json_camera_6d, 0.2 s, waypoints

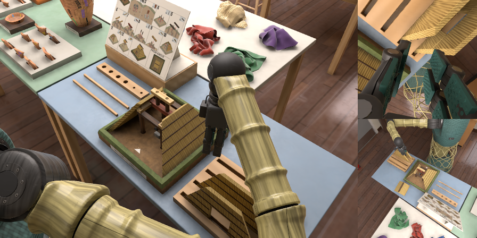R 96 71 851, -6 80 60, -28 56 -78, 30. Base. Camera 877, 0 -70 -72
{"arm": {"position": [0.096, 0.071, 0.851], "rotation": [0.957, 0.218, -0.192, -0.284, 0.563, -0.776], "gripper": 0.030}, "base": [0.000, 0.000, 0.000]}

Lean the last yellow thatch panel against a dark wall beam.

{"arm": {"position": [0.120, 0.096, 0.836], "rotation": [0.902, 0.314, -0.296, -0.428, 0.562, -0.708], "gripper": 0.030}, "base": [0.000, 0.000, 0.000]}
